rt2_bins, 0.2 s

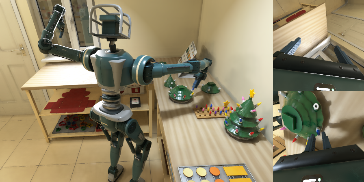R 502 -411 99, -32 23 -92, 86 -32 -39, 22. L 83 632 538, 5 64 -77, -2 77 64, 110. Base. Camera -808 -734 835, 71 49 -51, 54 -84 -5

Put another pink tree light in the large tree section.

0 117 112 140 117 122 136 194 128 128 128 128 128 128 0 128 128 128
